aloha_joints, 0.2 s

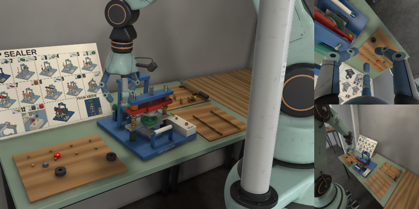R joints -33 18 111 -6 45 -64, 366 237 201, 0 0 -100, -19 98 0, 45, tips 0 -31 146, 27 15 147, -27 15 146. Torso joints 280. Base. Camera -325 650 571, 71 -56 -43, -60 -80 7
[-0.568, 0.309, 1.942, -0.105, 0.784, -1.123, 0.32, 0.000, -0.031, 0.146, 0.027, 0.015, 0.147, -0.027, 0.015, 0.146, 0.280, 0.000, 0.000, 0.000]

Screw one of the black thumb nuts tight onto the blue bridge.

[-0.589, 0.352, 1.952, -0.105, 0.726, -1.238, 0.32, 0.000, -0.031, 0.146, 0.027, 0.015, 0.146, -0.027, 0.015, 0.146, 0.280, 0.000, 0.000, 0.000]
